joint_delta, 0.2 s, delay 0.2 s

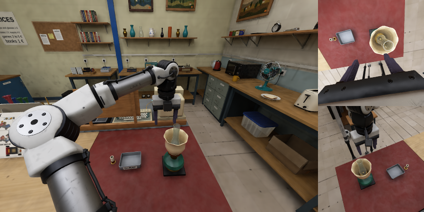R joints -47 116 72 102 -120 -101 -62, 672 -85 1186, -1 0 -100, 1 -100 0, 73. Torso joints 678. Base. Camera 260 -10 1496, 87 -10 -49, -11 -99 0

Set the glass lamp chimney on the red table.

R606509534433512501469500
